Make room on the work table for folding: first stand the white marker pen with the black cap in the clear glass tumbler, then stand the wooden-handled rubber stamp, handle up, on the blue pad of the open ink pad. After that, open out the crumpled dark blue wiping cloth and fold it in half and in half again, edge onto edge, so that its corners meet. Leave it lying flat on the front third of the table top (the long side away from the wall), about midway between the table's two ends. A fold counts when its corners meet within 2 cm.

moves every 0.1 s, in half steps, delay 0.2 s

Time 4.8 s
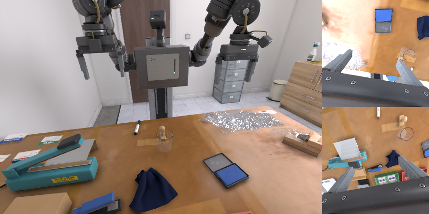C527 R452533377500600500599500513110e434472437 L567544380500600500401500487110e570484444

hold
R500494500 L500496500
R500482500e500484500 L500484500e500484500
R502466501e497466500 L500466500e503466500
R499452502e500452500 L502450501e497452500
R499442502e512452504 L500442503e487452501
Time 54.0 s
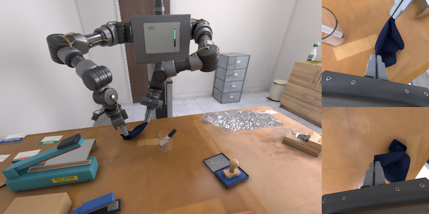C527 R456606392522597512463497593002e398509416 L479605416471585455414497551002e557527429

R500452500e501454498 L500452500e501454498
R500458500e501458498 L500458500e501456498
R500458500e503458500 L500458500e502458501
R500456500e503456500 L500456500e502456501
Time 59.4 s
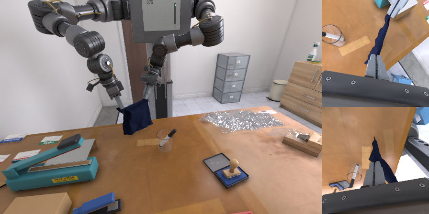C527 R451579410523596513460497592002e385483424 L477578432463584460424496565002e557502430

R476500605502494497500 L492500592498528503500e487516508
R476500605502496497500 L491500594499528502500e484520509
R476502605502496497500 L490502591499528502500e485522511
R478504594502494497500 L492504582499526502500e488520511
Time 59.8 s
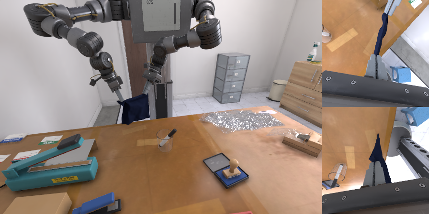C527 R446579431524596515457497590002e375485432 L475578450454583467438496578002e554505432

R489514565 L500514556499522502500e509520509
R501524530 L510524524500516500500e531520505
R514536490 L519536487502508501500e555518502
R523542460 L526540459e566512500
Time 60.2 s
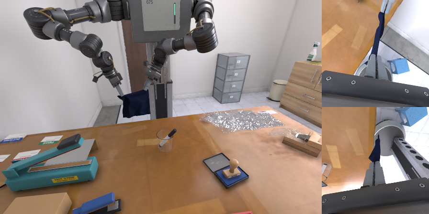C527 R443580447525595516454497589002e370487438 L473579464449582474451497587002e553508434

R531538439 L534540441e570502498
R534532434500498500500 L535534432e567492495
R536528430 L538530429e562486495
R535528429 L539528427e556486497
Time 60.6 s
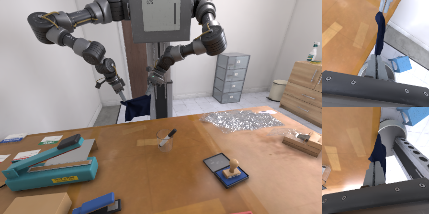C527 R447588442525595517454496589002e375491434 L478587459448582476454496589002e565511434

R535534429 L540534425e555500505
R535544432 L536542430e556522517
R535556436 L535556436
R531562439 L532562440
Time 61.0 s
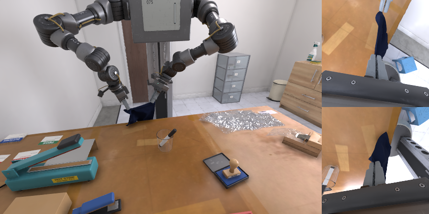C527 R455595426525595518453496588002e389496425 L486595442448582476454496589002e579511435

R528568442 L531568441
R528568442 L532570440e518538527
R529564445 L530566443e512538528
R528558446 L531560446e502530521
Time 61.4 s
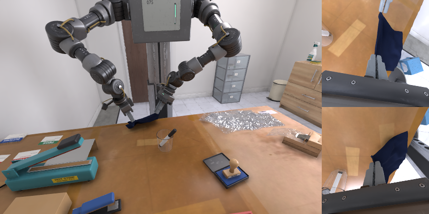C527 R462608414526595518453496588002e402504421 L493607430448582477454496589002e584517439

R526550450 L528552449e494520513
R523544453 L525544454e490514508
R521538456 L523538457e488512506
R520536460 L520534460e487512505
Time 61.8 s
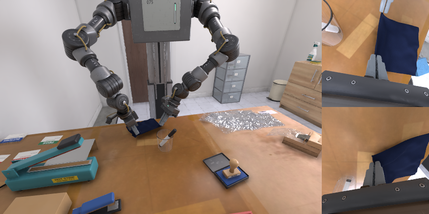C527 R467620403526595518453496588002e417511419 L499619419447582477454496589002e583522443

R516524467 L516526470e489510505
R510516478 L512516479e492506504
L507508490e496502502
hold
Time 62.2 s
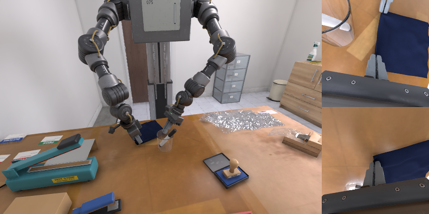C527 R471626396526595518453496588002e427515420 L502625413448582477454496589002e581524443

R499502502
hold
hold
hold
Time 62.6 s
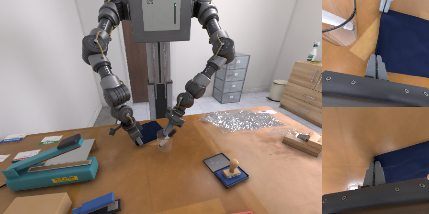C527 R471626395526595517453497588002e429515420 L503626411448582476454496589002e580524444

R494490508 L497486508
R489474516 L491470516
R481456531 L484452530
R475448546 L475446546500500500500
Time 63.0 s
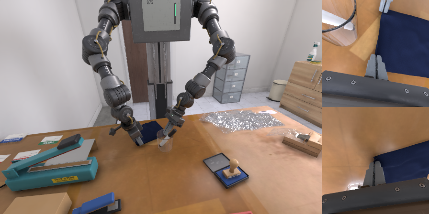C527 R471625395525595517453496588002e425514419 L502624412448582476453496588002e582523443

R470450557e416462502 L469450559e511484491
R464464565500498500500 L466466566500498500500e498496496
R462492569 L464494570e484516509
R461518570 L462518571e475534519
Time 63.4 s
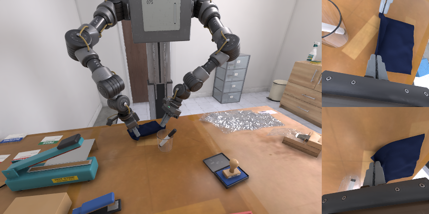C527 R467617403525595517453497588002e413508419 L498616420448582476453496588002e585520441

R463534567 L463534567e470542525
R469538559 L467536558e472542527
R472536551500498500500 L473536552e473538528
R476534544 L478534546e474534526
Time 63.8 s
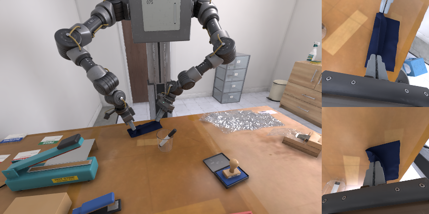C527 R458619418525595517453497588002e400510425 L490618435448582476453496588002e579527446

R482526533 L482528536e483530525
R488520524502500501514 L487520525500498500514e491526523
R494510513 L492510514
R498504503500500500500
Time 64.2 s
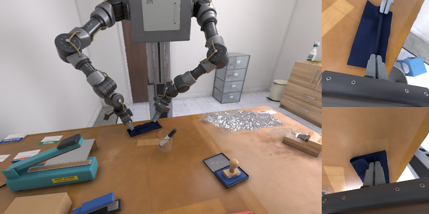C527 R454625426525595517452497588002e397513428 L486624443448582476453496588002e576532450

R500500500
hold
R498498506 L497500505
R494500513 L494500513
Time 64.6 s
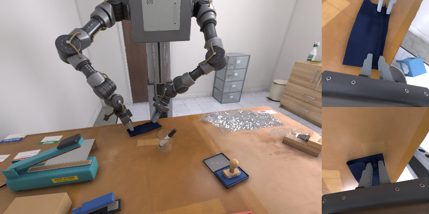C527 R453627428525595518452496588016e397514429 L485626445448582475452496587016e575534452

R490502522 L490500522
R484502526 L487502525
R486504524 L487504525
R490506518 L490506518
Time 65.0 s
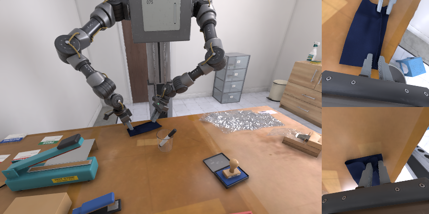C527 R452627430525595518452496588016e394514431 L483626447448582475452496588016e574536453

R496506512 L496506509
R499504504 L498504503
L499502502
R499502502
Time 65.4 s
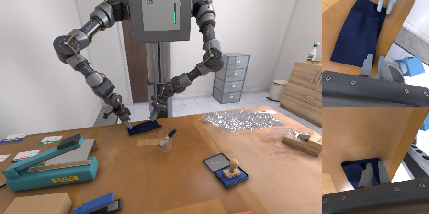C527 R450628434525595518452496588016e393515432 L482627451448582475452496588016e573537454

hold
L500500500
hold
R500500500 L500498500
R499488502 L500486500
R499470502 L499468502
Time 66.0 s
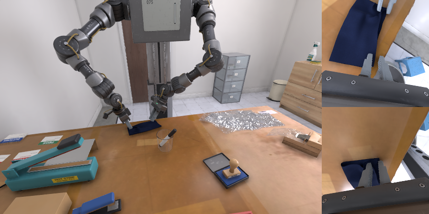C527 R450628434525595518452497588016e393515432 L481627451448582475452496588017e573537455

R499442502 L500442503e516474474
R499424504 L499424504e517466468
R499430504 L498430503e514470473
R500448503 L498448503
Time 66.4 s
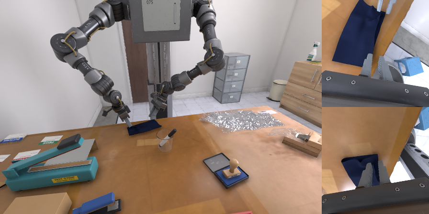C527 R450622434525595518452496588016e390511432 L481621451448582475452496587016e575535452

R500474503 L499474502
R500490500
hold
hold
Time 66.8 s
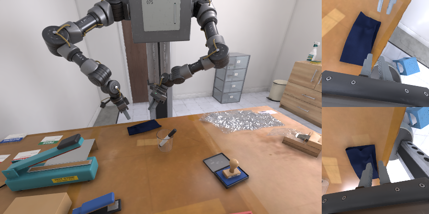C527 R450611435525595518452496588016e385505431 L481610452448582475452496587016e577531448

R503502500500504500540 L514494500
R506502499500510500540 L532488500
R510502500500520500540 L561476496e557476491
R514504500499528502540 L581468496e577466491
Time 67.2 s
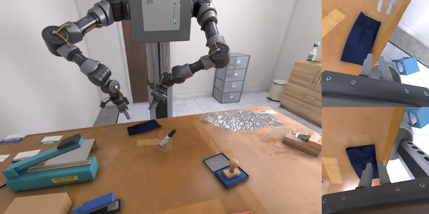C527 R450611434526595517455496589027e385505431 L484609451448582475452496587016e580530448

R519506501499534502539 L597460494e595456493
R520506499499536502500 L600458497e601454502
R520506499500538500500 L598460495e599452508
R518506498500538500500 L588466496e590456514
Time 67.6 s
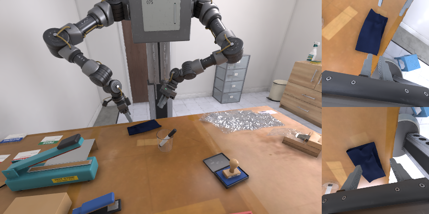C527 R453612434527595512472496596077e385507433 L499602451448582475452496587016e592524447

R517506500499538502500 L564474496e564468513
R517504500499538502500 L538484497
R517506500499538502500 L517492500
R517506497499538502500
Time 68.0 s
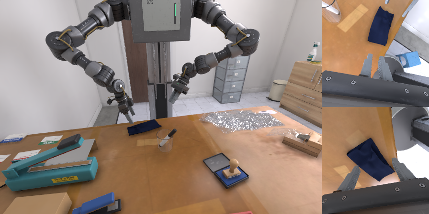C527 R457613434529596503502497600080e385511435 L516595450448582475452496587016e611515449

R517506500500538500500 L500500500
R518506498498538499500e508516506
R517506500497538500500
R517506500499538502500
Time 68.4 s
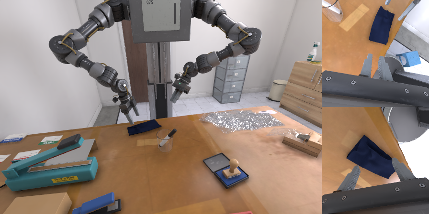C527 R461614434528596495529497596080e386515437 L516595450448582475452496588016e612514450

R517506500499538502500
R516506499499536502500
R516506499499536502500
R516506499499538502500
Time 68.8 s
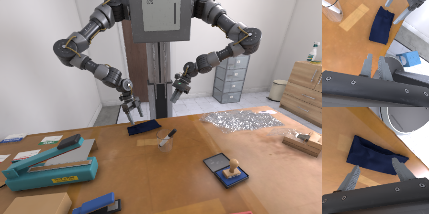C527 R464616434524596487553498585080e389519438 L516595450448582475452496588016e612514450

R516506499499538502500
R514506500500536500500e524520500
R517506500500536500500
R516506499499538502500
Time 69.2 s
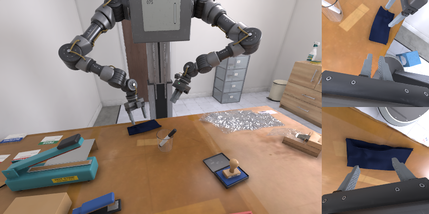C527 R467617434519596481573499568080e393524439 L516595450448582475452496588016e612514450

R514506500499536502500
R512504501499534502500
R509504501499524502500
R507502500499516502500
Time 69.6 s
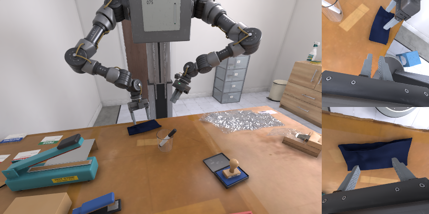C527 R470618433513596476588500547080e399529440 L516595450448582475452496588016e612514450

R503502500500508500500
hold
hold
hold
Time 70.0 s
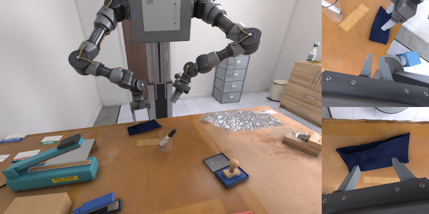C527 R471619433511596475591500540080e401531441 L516595450448582475452496588016e612514450

R500518503
R500536503
R499544502e508510506
R500540500e510506502
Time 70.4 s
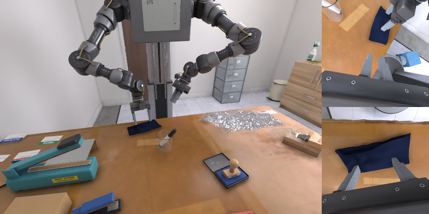C527 R471622434511596475591500540080e401532442 L516595450448582475452496588016e612514450

R500530500
R500520500500498500500
R500510500500490500500
R500508500500482500500
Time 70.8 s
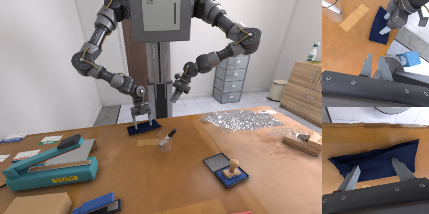C527 R471628434511596475591500541080e402533442 L516595450448582475452496588016e612514450

R500508500500472500500
R500508500500464500500
R499508502500460503500
R499508502502460501500e501482481
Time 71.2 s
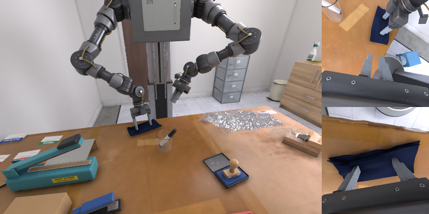C527 R471628434515596476585500553080e402532441 L516595450448582475452496588016e612514450

R499508502502460501497e504482481
R498508503500460500490e501484484
R499508502500460500505
R499508502502460501509
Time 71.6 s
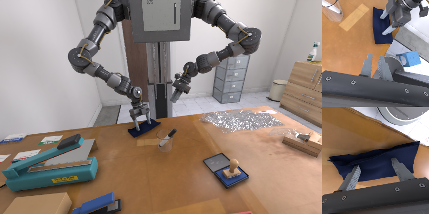C527 R472628434520596481568500573073e401528438 L516595450448582475452496588016e612514450

R499508502500460503500
R499508502500460500500
R499508502500460500500
R496508502500460503500e513486482
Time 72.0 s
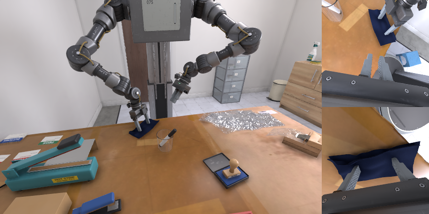C527 R472628434525596488543500590080e402524434 L516595450448582475452496588016e612514450

R499508502500460503500e517486480
R499508502500460500500e515488481
R499508502500460500500
R499508502500460503500
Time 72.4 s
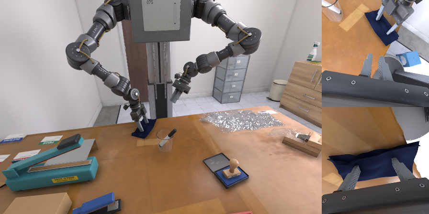C527 R473628434527596495518500598080e404521431 L516595450448582475452496588016e612514450

R499508502500460503500
R499508502500462500500
R497506500500472500500
R497500500500484500500
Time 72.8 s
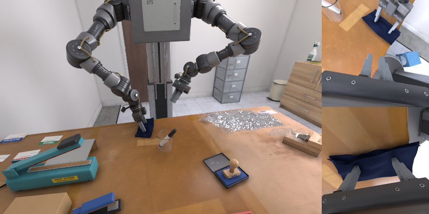C527 R473628434527596502495500600080e406519428 L516595450448582475452496588016e612514450

R497478500
R498456503499496502490
R498454513490498500476
R495470528480498498500e470494511
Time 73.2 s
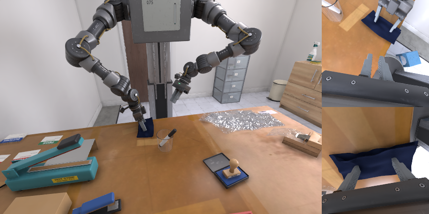C527 R472624434527596504484500599080e406516426 L516595450448582475452496588016e612514450

R493488539470500494500e462516530
R491498545464500492500e454534548
R490502549461500493500e447554573
R488502548461500493500e446566591
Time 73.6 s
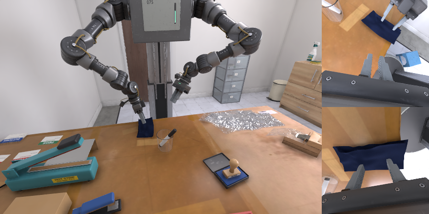C527 R472620440529595490484516597056e401516428 L516595450448582475452496588016e612514450

R487502547463500494500e455574603
R486500544465500495500e473576605
R486500544463500494500e489580614
R485502546460502494500e499580626
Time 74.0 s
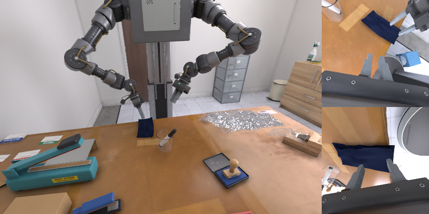C527 R469620450534587464485543589056e390531449 L516595450448582475452496588016e612514450

R486500541462502495500e505568623
R488498538466500496500e504552610
R491498523476500496500e501530572
Re502514536
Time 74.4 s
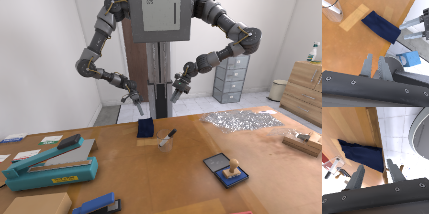C527 R467620459537575445487563577056e390544472 L516595450448582475452496588016e612514450

hold
hold
hold
R510514490e505504506
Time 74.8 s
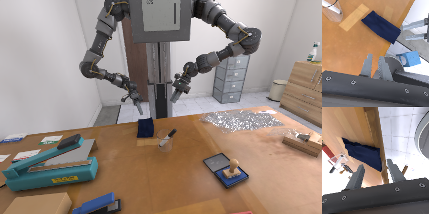C527 R466620460538572441488567573056e390546476 L516595450448582475452496588016e612514450

R519530479e511510508
R525542471
R526544469
R519540477
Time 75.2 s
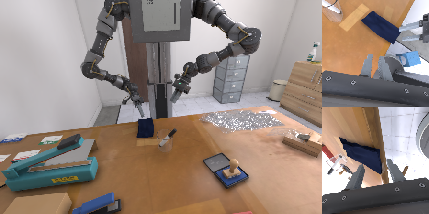C527 R469624458538571441488567573056e391546477 L516595450448582475452496588016e612514450

R511534488
R501526498
R502520501
hold
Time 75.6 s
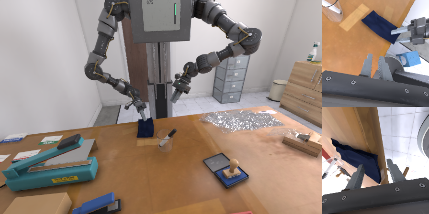C527 R472632454538571441488567573056e396549475 L516595450448582475452496588016e612514450

R499506502
R498506506
R498504510
R496504512
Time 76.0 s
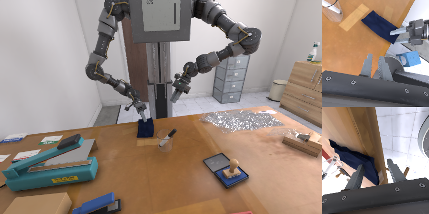C527 R472633454538571440488568573058e397550476 L516595450448582475452496588016e612514450

R496504512
hold
R498500506
R498490506
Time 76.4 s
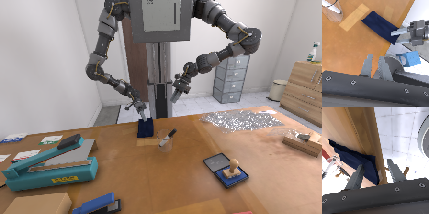C527 R472633455538571440488568573057e397550477 L516595450448582475452496588016e612514450

R499478504
R500470503502500501500
R499472502
R499482502
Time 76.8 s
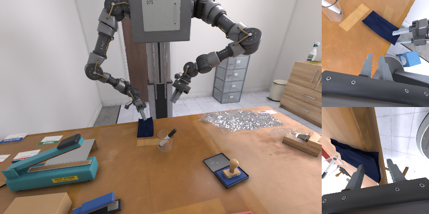C527 R472629456538572441488567573056e395549477 L516595450448582475452496588016e612514450

Re502498494
hold
hold
hold
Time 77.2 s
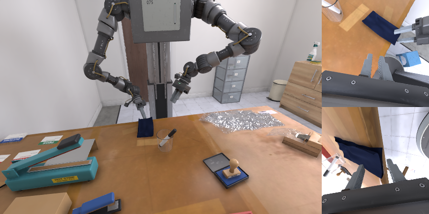C527 R471627456537572441488567574056e394548477 L516595450448582475452496588016e612514450

R501500491
R503500482
R502498477
R502492480
R502484487
